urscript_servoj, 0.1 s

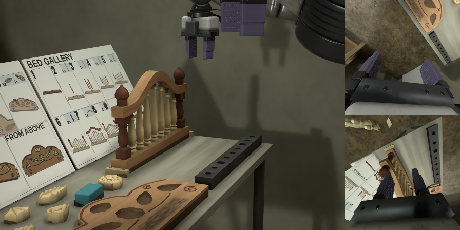R joints 71 93 -60 87 91 -101 133, 366 -675 252, 0 0 -100, -66 75 0, 44. L joints 95 2 -66 90 96 -114 90, 442 -77 364, 0 0 -100, 0 -100 0, 94. Torso joints 343. Base. Camera 729 793 419, -18 -96 -22, -98 19 -1
servoj([1.2322, 1.6268, -1.0437, 1.5145, 1.5811, -1.7582, 2.3193]) # right
rq_move(134) # right
servoj([1.6655, 0.0331, -1.1447, 1.5653, 1.6727, -1.9982, 1.5750]) # left
rq_move(0) # left
set_torso([0.343])
set_base([0.000, 0.000, 0.0000])

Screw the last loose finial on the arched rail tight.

servoj([1.3136, 1.7052, -1.1157, 1.6439, 1.6227, -1.7655, 2.2290]) # right
servoj([1.6670, 0.0325, -1.1442, 1.5640, 1.6733, -1.9992, 1.5747]) # left
